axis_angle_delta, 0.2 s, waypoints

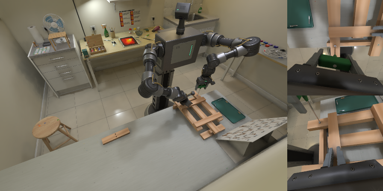R 408 -53 106, -5 65 -76, 100 9 1, 12. L 347 100 170, -2 0 -100, -26 -97 0, 75. Base. Camera 921 -689 975, -64 26 -73, 40 92 -2

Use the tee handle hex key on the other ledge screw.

right position: 0.0 0.0 -0.1; rotation: -0.91 -0.40 -0.13 0.1
left position: 0.0 0.2 0.0; rotation: 0.02 0.00 1.00 25.7; gripper: 6.5
base: 0.0 0.0 0.0
